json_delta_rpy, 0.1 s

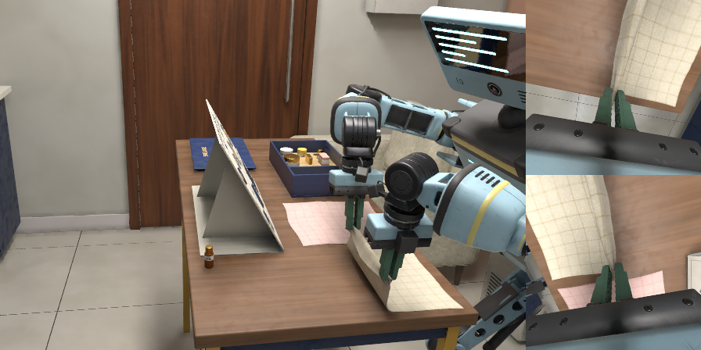R 513 30 80, 0 14 -99, 100 -1 0, 7. L 518 238 80, 1 -14 -99, -100 0 -1, 7. Base. Camera 931 1035 589, -19 -92 -35, -98 18 4

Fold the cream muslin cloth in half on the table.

{"right": {"position": {"x": -8.0, "y": 0.8, "z": 1.8}, "grip": 0.05}, "left": {"position": {"x": -8.6, "y": 0.5, "z": 2.2}, "grip": 0.05}}
